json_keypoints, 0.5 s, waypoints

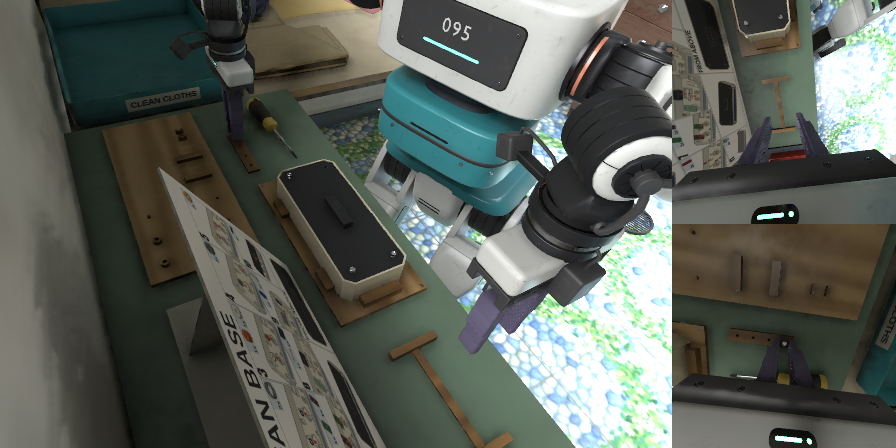R 316 -336 20, -1 0 -100, -33 -94 0, 16. L 443 281 154, 0 0 -100, -94 33 0, 45. Base. Camera 765 289 583, -54 -40 -74, -67 74 9
{"right": {"points": [316.8, -335.4, 140.4, 321.9, -318.6, 20.3, 309.9, -352.6, 20.5]}, "left": {"points": [442.9, 280.9, 274.2, 412.2, 291.8, 154.2, 473.9, 270.3, 154.2]}, "base": [0.0, 0.0, 0.000]}

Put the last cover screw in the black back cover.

{"right": {"points": [316.8, -336.4, 133.9, 321.9, -319.6, 13.9, 309.9, -353.7, 14.0]}}
